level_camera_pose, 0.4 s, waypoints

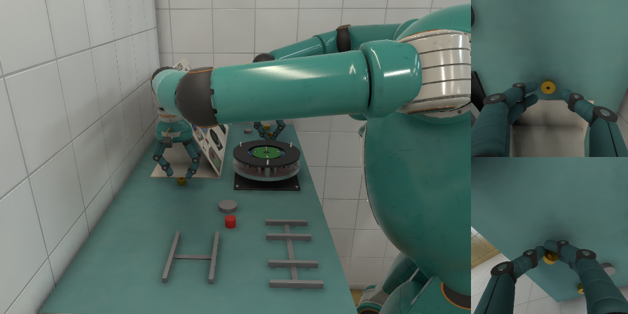R 110 418 1153, 11 98 13, -86 3 50, 8, tips 0 -15 145, 12 0 143, -12 20 147. L -146 412 872, 5 100 8, -99 4 11, 35, tips 0 27 145, 12 -25 147, -12 -26 146. Base. Camera 452, 0 39 92, 100 0 0
R528604538511598513414503550008t500500500i500500500m500500500 L463603468505600508401504511035t500500500i500500500m500500500 B500500500

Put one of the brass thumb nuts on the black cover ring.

R527606538524594525414508551000t500506498m500491498 L463603468505600509401504511036
